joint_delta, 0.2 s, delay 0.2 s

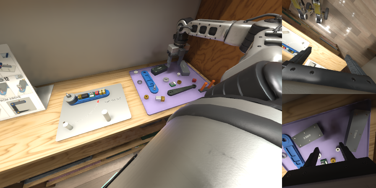R joints 110 87 -118 80 -88 82 17, 365 -576 76, 0 0 -100, -41 -91 0, 65. L joints 3 126 27 112 135 -99 34, 300 310 354, 0 0 -100, 0 100 0, 110. Torso joints 365. Base. Head -42 50. Camera 97 -52 434, 48 -43 -77, -67 -74 0

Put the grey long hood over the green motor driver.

R446478507281554476474500 B500500500 E500500
